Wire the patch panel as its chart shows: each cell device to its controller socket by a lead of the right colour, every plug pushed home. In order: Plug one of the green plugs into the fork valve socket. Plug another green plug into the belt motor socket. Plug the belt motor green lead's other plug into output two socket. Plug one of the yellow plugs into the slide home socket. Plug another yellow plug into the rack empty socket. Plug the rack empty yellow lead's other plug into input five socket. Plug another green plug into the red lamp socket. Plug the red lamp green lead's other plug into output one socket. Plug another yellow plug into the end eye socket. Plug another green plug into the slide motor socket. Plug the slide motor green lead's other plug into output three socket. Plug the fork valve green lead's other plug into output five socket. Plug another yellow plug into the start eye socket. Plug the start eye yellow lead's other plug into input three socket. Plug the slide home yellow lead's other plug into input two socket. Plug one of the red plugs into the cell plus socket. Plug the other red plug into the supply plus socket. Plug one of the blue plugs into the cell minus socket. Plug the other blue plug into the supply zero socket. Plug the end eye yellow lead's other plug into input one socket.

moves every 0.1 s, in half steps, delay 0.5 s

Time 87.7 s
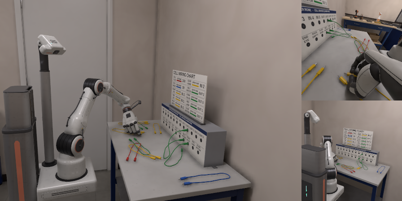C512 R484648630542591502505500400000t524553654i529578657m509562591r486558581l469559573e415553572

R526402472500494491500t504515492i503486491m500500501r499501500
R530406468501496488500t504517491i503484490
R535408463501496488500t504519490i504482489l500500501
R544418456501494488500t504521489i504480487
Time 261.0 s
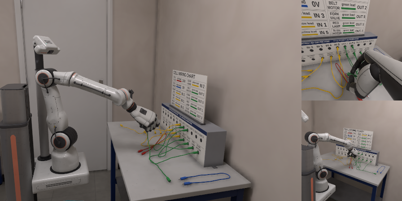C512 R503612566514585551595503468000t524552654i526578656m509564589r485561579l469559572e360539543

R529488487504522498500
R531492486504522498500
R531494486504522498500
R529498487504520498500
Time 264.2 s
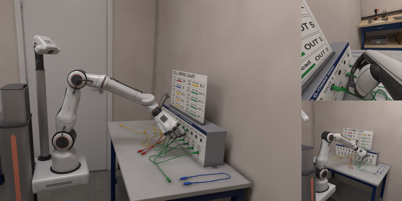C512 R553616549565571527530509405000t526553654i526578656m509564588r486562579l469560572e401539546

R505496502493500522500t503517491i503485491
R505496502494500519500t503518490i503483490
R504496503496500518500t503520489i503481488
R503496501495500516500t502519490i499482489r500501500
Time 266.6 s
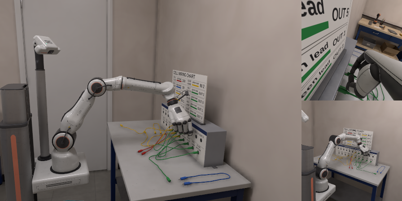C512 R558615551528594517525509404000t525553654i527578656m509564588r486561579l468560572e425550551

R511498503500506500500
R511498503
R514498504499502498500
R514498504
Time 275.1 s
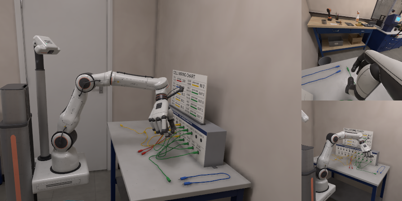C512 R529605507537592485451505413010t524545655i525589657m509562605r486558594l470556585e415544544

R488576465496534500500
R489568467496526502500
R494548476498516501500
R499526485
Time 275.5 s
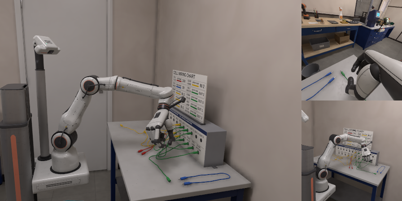C512 R524618496530591472429503430010t524545655i525589657m509562605r486558594l470556585e424548542

R499510494
R498506496
hold
hold
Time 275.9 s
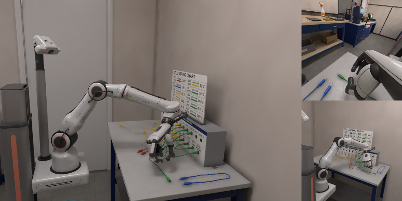C512 R521634489522591464414500448010t524545655i525589657m509562605r486558594l470556585e434555539

R498498501
hold
R499500498
R504506491
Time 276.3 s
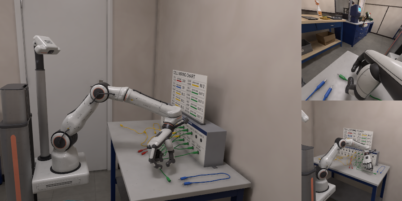C512 R522636487522591464414500449010t524545655i525589657m509562605r486558594l470556585e434555539

R509514484500502500500
R515526474
R518534465
R514536472
R508532485
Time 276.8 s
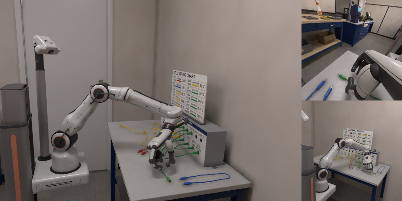C512 R522637486522591464414500449010t524545655i525589657m509562605r486558594l470556585e435556538

R503522494
R499514498
R498506501
hold
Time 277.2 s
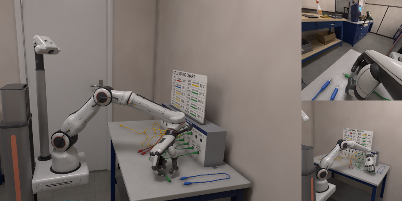C512 R526645480521591464413500450010t524545655i525589657m509562605r486558594l470556585e440561536

Rt500500501i499500500
hold
Rt500503501i500498501
Rt500505500i501496500
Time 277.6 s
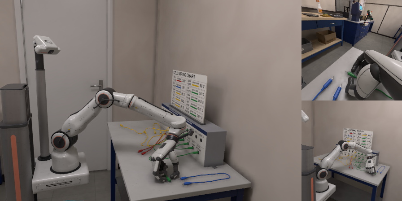C512 R527648479522590463413500450009t525545654i525588656m509562605r486558594l470556585e442562535

Ri500495500
Rt499503500i500495500
Ri500496501
Rt499502501i501496501
Rt499503500i500499500
Rt500505497i501494496m500500498r500500498l500500498
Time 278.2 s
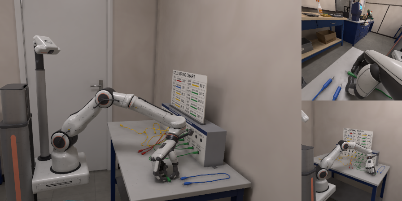C512 R527648479522590463413501450003t525549654i526585656m509562605r486558594l470556585e442562535

Rt501513493i502487492m500499495r500500496l500500496
Rt502518490i504481489r500500496l501500496
Rt502517492i504483491m500500495r500500496l501501496
Rt502519491i503482490m500500495r500500496l501501496
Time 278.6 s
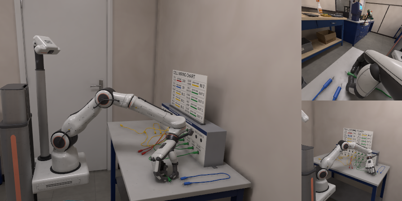C512 R527648479522590463413501450000t525551655i526581657m509562605r486558594l470556585e441562535

Rm500500496r500500496
Rm500500496r500501496l500501497
Ri499483490m500500496r500501496l500501497
Rt504519490m500500496r499501496l500501497
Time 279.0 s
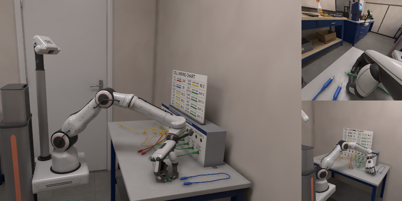C512 R527649479522591463413501450000t525552653i526579655m509561601r486557590l470556581e442562535

Rm500501496r499501496l500501497
hold
hold
R496494502m500502499r500502499l500501499
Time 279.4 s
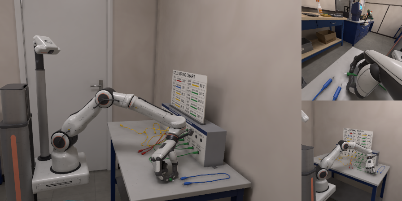C512 R527648479522590463413501450000t524553654i531578655m509562594r486558584l470558576e442562535

R497482504
R501460506500496500500t504518491i502485491m500501499r500502499
R505442509499492498500t504513494i502489494m500500498r499502498
R507436517495482496500t503509496i501493497m500501498l500501499
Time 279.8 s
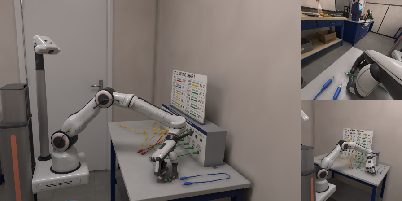C512 R527648479522591463413501450000t524553653i527578655m509563590r486559581l469559573e442562535

R510436522493472495500t503508496i501494497m500500499l500500499
R511442526493466495500t503509496i501493496l501500500
R512450527493466495500t503511495i502491495m500499501
R513458529494466492500t503513494i502489494r500500501
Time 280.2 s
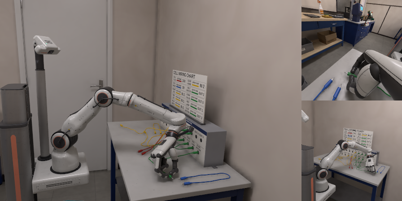C512 R528641480523590464415501447000t524553654i526578655m509564588r486561579l469560572e439559536

R514462531495466491500t503515492i502487492m500500501
R517468532495466491500t503517491i503485491
R518474533496466493500t504519490i504483490
R519480535496466493500
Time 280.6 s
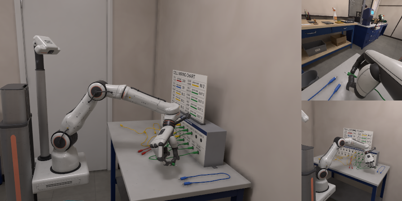C512 R531628486535588466430500428000t525553654i526578656m509564588r485562578l468560571e428551540

R519484535497466490500t504521490i504482490
R519488535497466490500
R521488534499466489500
R522488536500466491500
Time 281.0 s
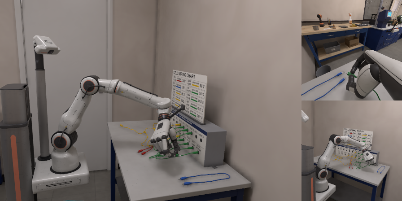C512 R536622493547584474451501413000t525553654i526578656m509564589r485561579l469560572e418545542

R522488536500466491500
R524486537502464490500
R524482537502464490500
R527476538502466490500
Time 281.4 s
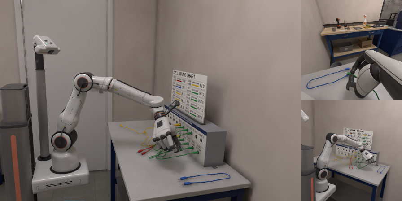C512 R541619501557581484473500404000t525553654i526578656m509564589r485561579l469560572e411542543

R531474538502468490500
R539490534502470492500
R545508528503476494500
R536514517502488495500
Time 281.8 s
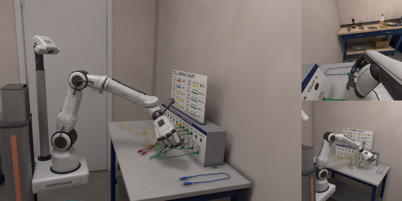C512 R548616511565576502502501400000t525554655i526578657m509564589r485561579l469560572e403540543

R523512508501496497500
R511506503
R504504500t504517491i503484491r500500499
R502500499t503513493i502488494m500501498r500501498l500500499
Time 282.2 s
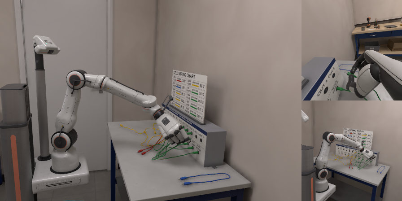C512 R556613520567572518524502403000t525554655i526578657m509564589r485561579l469560572e403540542

R500500500t503509495i502492496
R500500500m500500499
Rm500499501r500500501l501500501
hold
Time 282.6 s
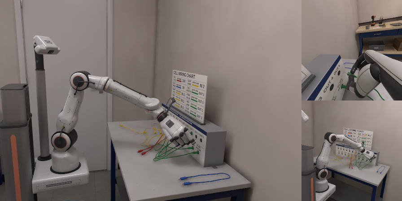C512 R560616522567572519526502403000t525554655i526578657m509564589r485561579l469560572e407541542

hold
R500496500496500509500
R503494501494500519500
R505494502494500523500t502510495i501491495m500500501l501499501
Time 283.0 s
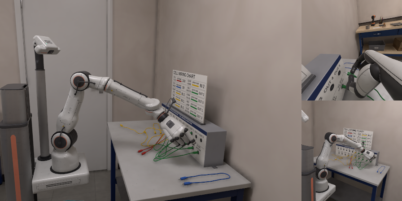C512 R560616522567571519526502403000t526553654i527579657m509564588r486562579l468560571e407541542

R505496502494500523500
R506494503493498522500t503512493i502489494
R504494503493498522500t503515492i502487493
R504494503493500522500t503514492
R505496502494500519500
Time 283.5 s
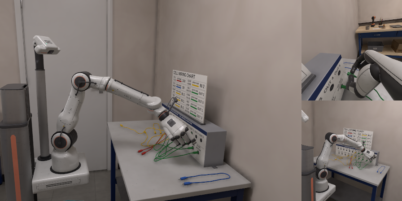C512 R561616522561578517525501403000t526553654i527578657m509564588r486562579l468560572e411542542

R505496502495500516500t504517491i503485492
R505496502495500516500t504519490i504483491
R504494503496500514500t504517491i503485492
R503496501497498511500t504519489i504483490
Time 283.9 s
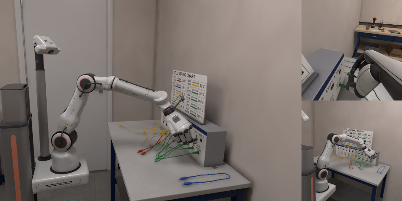C512 R561616522546588513526501403000t525553654i526578656m509564589r486562579l469559572e418545543

R505496502t504518490i504484491
R508498502499500503500t504516491i503486492
R508498502t502511494i499489494m500501499r500500498l500501499
R507498501t502510494i494491494r500500499
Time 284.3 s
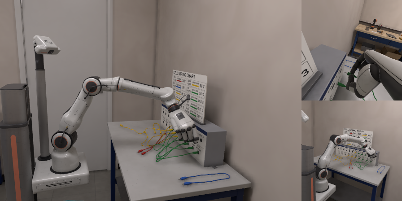C512 R562615522534594510525501403000t525553655i526578657m509564589r486562579l469559572e425549544

R505498502t503512494i500490494
R504498503t503510495i501493496m500499500
R504498503l501499501
R505498502m500499501
